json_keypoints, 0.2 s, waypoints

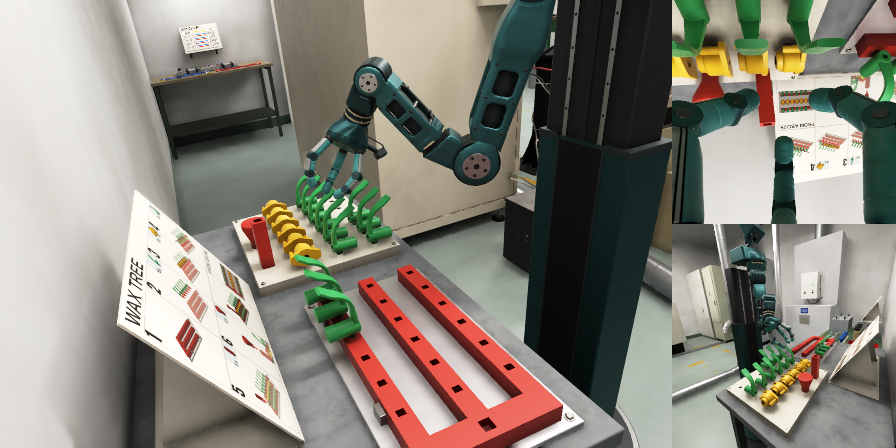R 441 -170 1020, 61 19 -77, 27 86 43, 48, tips 0 -32 152, 28 16 153, -28 16 153. Base. Camera 688 685 1369, -26 -86 -44, -93 34 -13
{"arm": {"points": [367.9, -192.5, 1112.6, 432.2, -199.4, 1005.8, 450.6, -140.3, 1035.0], "thumb": [0.0, -32.2, 152.4], "index": [28.2, 16.3, 152.7], "middle": [-28.4, 16.4, 152.6]}, "base": [0.0, 0.0, 0.000]}

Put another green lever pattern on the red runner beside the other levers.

{"arm": {"points": [338.6, -235.5, 1125.6, 368.4, -258.2, 1006.5, 373.6, -189.7, 1014.8], "thumb": [0.0, -33.3, 152.4], "index": [27.9, 16.2, 152.6], "middle": [-28.9, 16.4, 152.9]}, "base": [0.1, 0.0, 0.001]}
